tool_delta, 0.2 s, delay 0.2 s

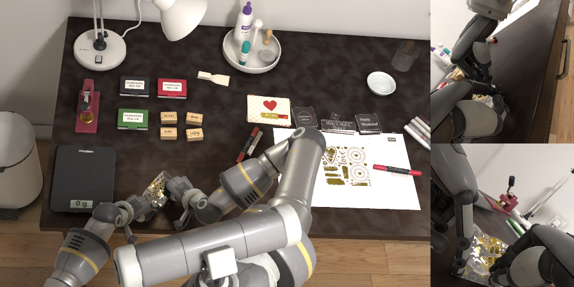R 59 1583 896, -23 93 30, -56 -38 74, 0, tips 12 34 106, 18 41 105, 4 41 106, -11 38 103, -23 40 92. L -5 1602 822, 10 99 11, -65 15 -74, 0, tips 27 -66 79, 24 -93 102, 4 -34 54, -8 -32 50, -18 -32 46. Camera 2360, 10 82 56, 99 -12 0

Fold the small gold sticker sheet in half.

R501499505t501513496i500494498m500496498r500500500l500501500 L500501502498500500500t500500500i500506502m500500500r500500500l500501501
